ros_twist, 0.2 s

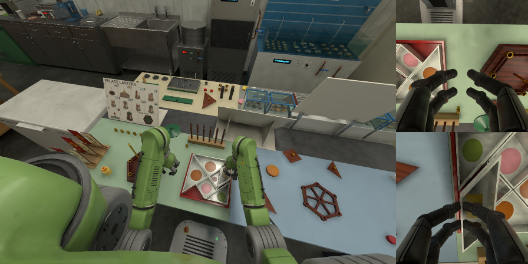R 427 -86 936, -1 2 -100, 0 100 2, 0, tips 18 -7 145, 18 6 145, -18 6 145, -18 -6 145. L 333 220 1019, 0 0 -100, 0 100 0, 16, tips 19 16 147, 18 -16 146, -18 -16 146, -18 16 147. Base. Camera 105 18 1662, 59 15 -79, 24 -97 0

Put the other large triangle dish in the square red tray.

right_twist: {linear: {x: 0.004, y: -0.012, z: -0.015}, angular: {x: 0.12, y: 0.04, z: 0.04}}
right_gripper: {position: 0.000}
right_thumb: {thumb_x: 0.000, thumb_y: 0.000, thumb_z: 0.000}
right_index: {index_x: 0.000, index_y: 0.000, index_z: 0.000}
right_middle: {middle_x: 0.000, middle_y: 0.000, middle_z: 0.000}
right_ring: {ring_x: 0.000, ring_y: 0.000, ring_z: 0.000}
left_twist: {linear: {x: 0.000, y: 0.000, z: 0.000}, angular: {x: 0.00, y: 0.00, z: 0.00}}
left_gripper: {position: 0.016}
left_thumb: {thumb_x: 0.000, thumb_y: 0.000, thumb_z: 0.000}
left_index: {index_x: 0.000, index_y: 0.000, index_z: 0.000}
left_middle: {middle_x: 0.000, middle_y: 0.000, middle_z: 0.000}
left_ring: {ring_x: 0.000, ring_y: 0.000, ring_z: 0.000}
cmd_vel: {linear: {x: 0.000, y: 0.000}, angular: {z: 0.00}}
